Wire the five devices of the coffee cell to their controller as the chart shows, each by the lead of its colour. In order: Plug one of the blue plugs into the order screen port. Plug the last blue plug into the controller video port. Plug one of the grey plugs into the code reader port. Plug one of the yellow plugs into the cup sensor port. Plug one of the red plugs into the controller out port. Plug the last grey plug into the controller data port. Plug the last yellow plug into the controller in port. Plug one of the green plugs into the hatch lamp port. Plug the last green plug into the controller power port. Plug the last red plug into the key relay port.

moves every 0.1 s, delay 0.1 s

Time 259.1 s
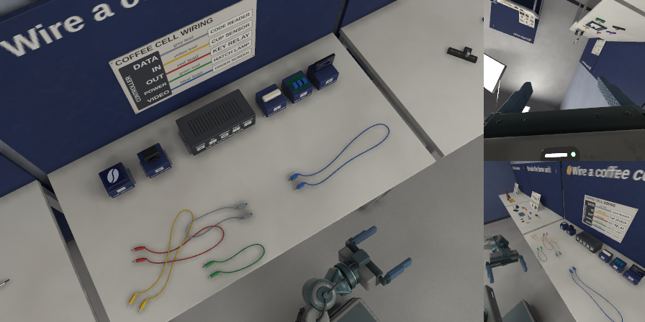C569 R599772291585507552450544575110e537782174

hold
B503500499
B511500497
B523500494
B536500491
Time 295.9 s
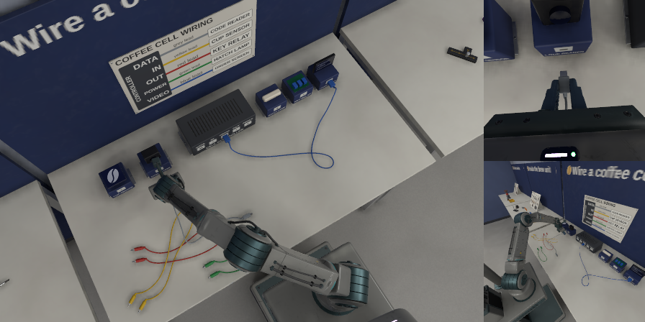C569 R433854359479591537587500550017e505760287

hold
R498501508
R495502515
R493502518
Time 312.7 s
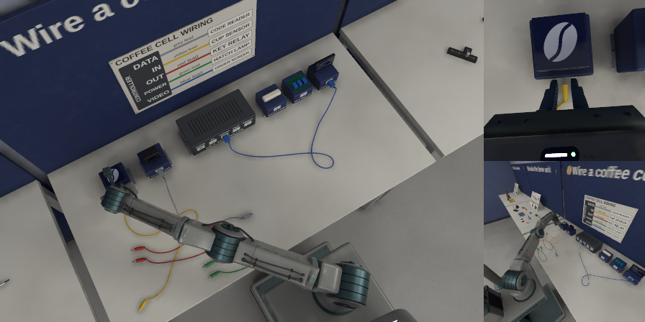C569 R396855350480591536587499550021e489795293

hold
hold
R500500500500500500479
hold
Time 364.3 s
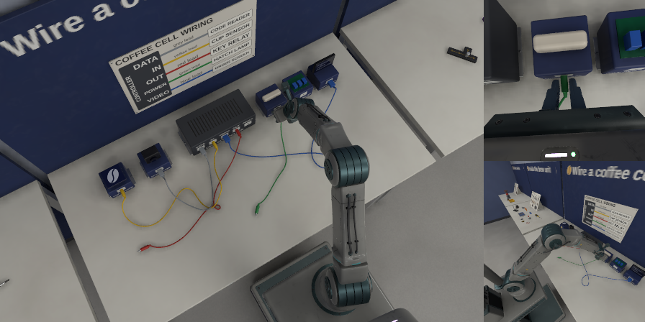C569 R536855431476588542587500550023e568752337

hold
hold
hold
R503491493
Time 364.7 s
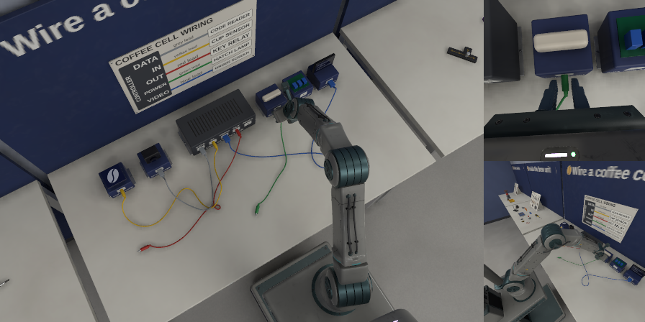C569 R536855431476588542587500550023e568752337

R505482484500498500500
R502479472500490500500
R497483464500480499500
R494488460499472499500
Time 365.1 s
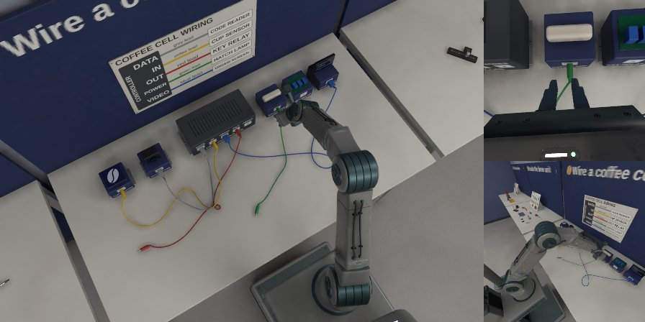C569 R536848421471588538579500561023e574744330

R491490458499468499500
R489494457499466499500
R487496456499465499500
R487498456499465499500
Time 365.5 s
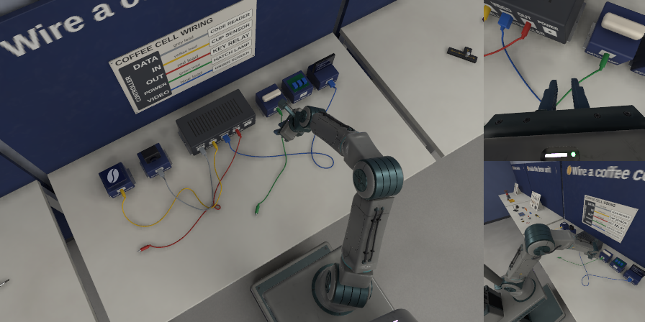C569 R532845403458589520543499590023e585741326

R487498456499465499500
R487498456500465499500
R487499456500465499500
R488500457499466499500e500500499
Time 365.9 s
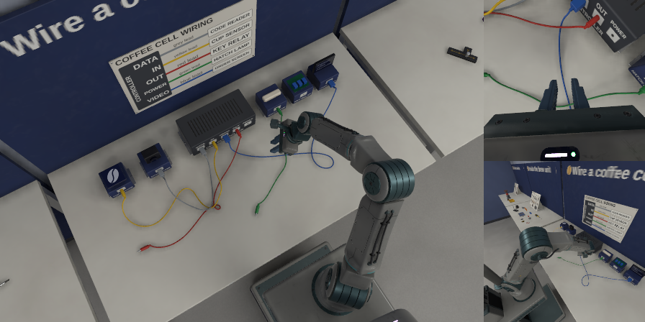C569 R526844385455589498494499600023e590740324

R488500457499466499500
R488500457500466499500
R489500457500466499500
R490502457500466499500
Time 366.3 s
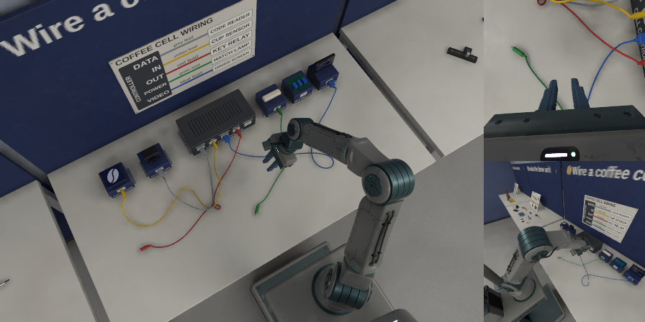C569 R521844367462590477447500585023e588740324

R490503458501465499500
R490505458501466499500
R491507460501467499500
R492509466501471499500
